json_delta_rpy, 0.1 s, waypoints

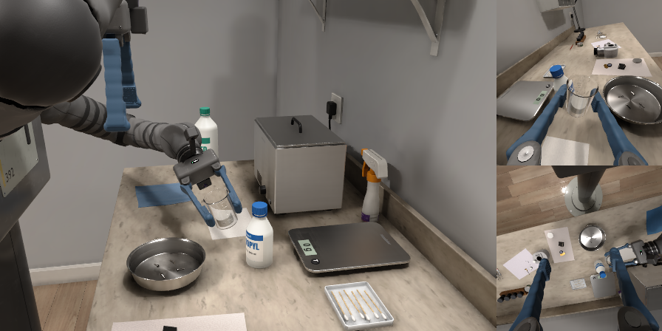R 319 -118 346, 0 0 -100, 0 100 0, 124. L 472 22 97, 34 -87 -35, -92 -23 -33, 46. Camera 433 -803 511, 10 93 -36, 99 -11 0

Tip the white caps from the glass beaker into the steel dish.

{"right": {"position": {"x": 0.0, "y": 0.0, "z": -0.1}}, "left": {"position": {"x": -10.8, "y": -16.8, "z": 8.9}, "rotation": {"roll": 3.3, "pitch": -9.3, "yaw": -4.8}, "grip": 0.29}}
